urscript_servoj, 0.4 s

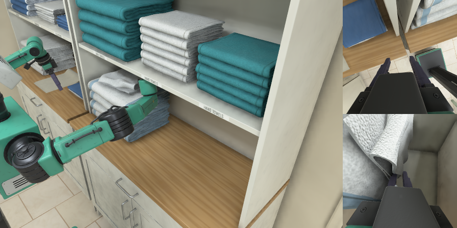R joints 105 19 -122 60 12 19 9, 693 66 241, 57 75 -33, 20 27 94, 15. L joints 102 96 -76 117 99 -99 7, 397 413 184, 24 -7 -97, -26 -96 1, 55. Torso joints 679. Camera -37 -865 810, 58 60 -55, 72 -69 0
servoj([1.8257, 0.3355, -2.1295, 1.0437, 0.2023, 0.3361, 0.1501]) # right
rq_move(206) # right
servoj([1.7747, 1.6842, -1.3261, 2.0418, 1.7351, -1.7202, 0.1220]) # left
rq_move(80) # left
set_torso([0.679])

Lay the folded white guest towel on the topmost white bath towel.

servoj([1.8059, 0.3558, -2.0972, 1.0551, 0.1999, 0.3285, 0.1247]) # right
rq_move(174) # right
servoj([1.7744, 1.6814, -1.3260, 2.0415, 1.7345, -1.7208, 0.1243]) # left
